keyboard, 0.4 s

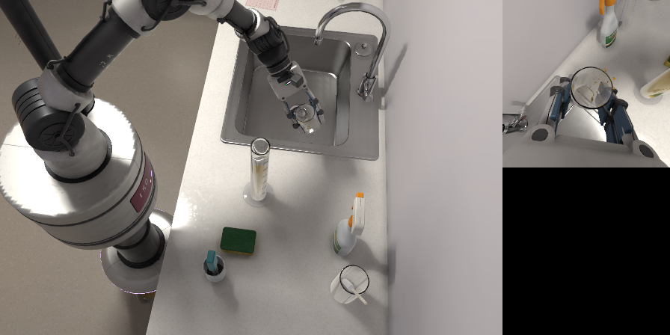R 160 936 630, 49 73 -47, -86 36 -35, 49. Camera 2045, 0 89 46, 100 0 0

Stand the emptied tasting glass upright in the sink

> d13 f40 w46 k6 q17 j5 x12
